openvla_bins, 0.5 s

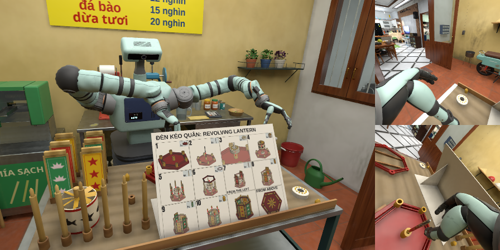R -59 50 878, 2 96 29, 74 18 -65, 21, tips 12 16 104, 13 63 105, 5 36 62. L 370 -1 909, -11 90 -43, -99 -8 10, 81, tips 13 10 103, 18 -89 104, 3 -90 105. Base. Camera 510, 3 -94 -33

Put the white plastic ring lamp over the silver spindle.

113 90 97 129 137 133 68 128 128 128 128 128 128 128 128 128 128 128 128 128 128 128 255 128 128 128 128 128 128 128 128 128 128 128 128
